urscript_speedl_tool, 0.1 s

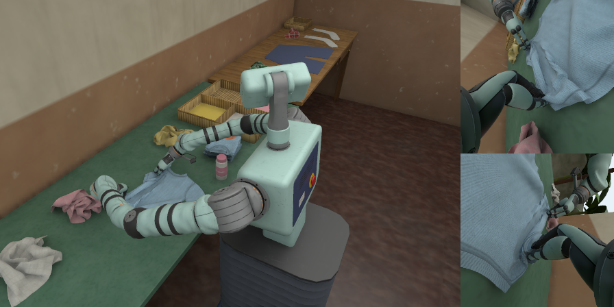R -305 983 1158, -48 84 26, -58 -8 -81, 0, tips 13 33 106, 18 45 106, 3 42 107. L -435 984 983, -26 95 14, -37 4 -93, 0, tips 12 -34 105, 18 -43 106, 4 -42 106. Base. Camera 1016, 1 60 80, 100 -2 0

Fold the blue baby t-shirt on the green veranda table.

speedl(in_tool([0.037, 0.001, 0.025, 0.03, 0.15, 0.02]), a=5) # right
rq_move(255) # right
set_thumb([0.000, 0.000, 0.000]) # right
set_index([0.000, 0.000, 0.000]) # right
set_middle([0.000, 0.000, 0.000]) # right
speedl(in_tool([0.004, -0.001, 0.044, -0.08, 0.37, 0.06]), a=5) # left
rq_move(255) # left
set_thumb([0.000, 0.000, 0.000]) # left
set_index([0.000, 0.000, 0.000]) # left
set_middle([0.000, 0.000, 0.000]) # left
set_base([0.000, 0.000, 0.00])
